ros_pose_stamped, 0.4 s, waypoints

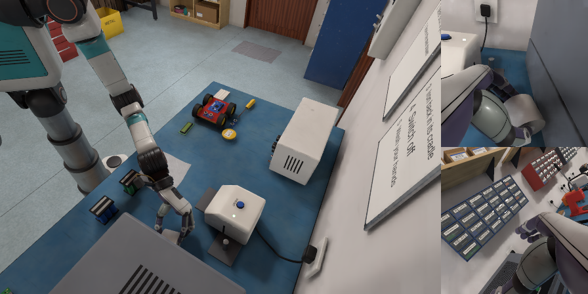R 477 6 454, 46 87 -17, 89 -45 13, 93, tips 15 -10 122, 21 103 119, 4 105 123, -13 105 119, -28 101 98. L 514 361 56, 62 -34 -71, -49 -87 0, 48, tips 15 -12 122, 21 -75 123, 4 -77 123, -13 -77 119, -28 -91 104. Camera 794 397 740, -63 20 -75, 26 97 5
right_pose: {position: {x: 0.4771, y: 0.0064, z: 0.4542}, orientation: {x: -0.628, y: -0.434, z: -0.574, w: 0.296}}
right_gripper: {position: 0.0931}
right_thumb: {thumb_x: 0.0148, thumb_y: -0.0097, thumb_z: 0.1220}
right_index: {index_x: 0.0213, index_y: 0.1034, index_z: 0.1191}
right_middle: {middle_x: 0.0039, middle_y: 0.1050, middle_z: 0.1229}
right_ring: {ring_x: -0.0125, ring_y: 0.1054, ring_z: 0.1195}
right_little: {little_x: -0.0284, little_y: 0.1015, little_z: 0.0984}
left_pose: {position: {x: 0.5141, y: 0.3607, z: 0.0557}, orientation: {x: 0.895, y: -0.233, z: 0.369, w: 0.095}}
left_gripper: {position: 0.0484}
left_thumb: {thumb_x: 0.0154, thumb_y: -0.0124, thumb_z: 0.1223}
left_index: {index_x: 0.0211, index_y: -0.0751, index_z: 0.1229}
left_middle: {middle_x: 0.0039, middle_y: -0.0766, middle_z: 0.1229}
left_ring: {ring_x: -0.0125, ring_y: -0.0772, ring_z: 0.1195}
left_little: {little_x: -0.0278, little_y: -0.0906, little_z: 0.1037}

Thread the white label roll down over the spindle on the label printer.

right_pose: {position: {x: 0.4771, y: 0.0064, z: 0.4543}, orientation: {x: -0.628, y: -0.434, z: -0.574, w: 0.296}}
left_gripper: {position: 0.0323}
left_thumb: {thumb_x: 0.0154, thumb_y: -0.0219, thumb_z: 0.1214}
left_index: {index_x: 0.0211, index_y: -0.0711, index_z: 0.1229}
left_middle: {middle_x: 0.0038, middle_y: -0.0745, middle_z: 0.1230}
left_ring: {ring_x: -0.0125, ring_y: -0.0736, ring_z: 0.1195}
left_little: {little_x: -0.0277, little_y: -0.0818, little_z: 0.1066}
